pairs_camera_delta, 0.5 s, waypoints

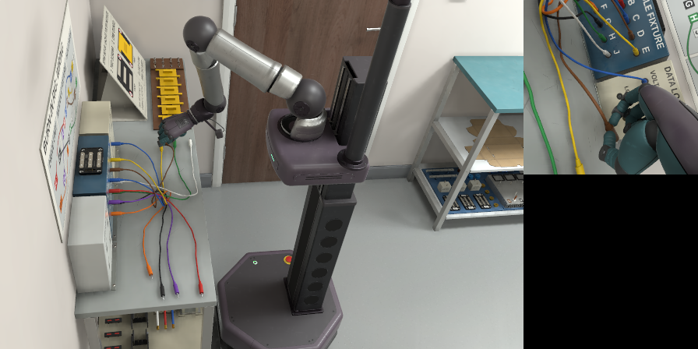R -344 -106 1852, -63 47 62, -56 28 -78, 1, tips 18 35 106, 19 58 108, 7 45 62, -10 43 56, -22 42 51. Base. Camera 1295, 11 -72 -68

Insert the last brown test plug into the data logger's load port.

position x=-20 y=+26 z=-31 rotation rx=-4.1 ry=-21.6 rz=-13.2 grip=-1 thumb thumb_x=+0 thumb_y=+5 thumb_z=-2 index index_x=+0 index_y=-5 index_z=-2 middle middle_x=+0 middle_y=-1 middle_z=+1 ring ring_x=+0 ring_y=+0 ring_z=+0 little little_x=+1 little_y=-1 little_z=+1
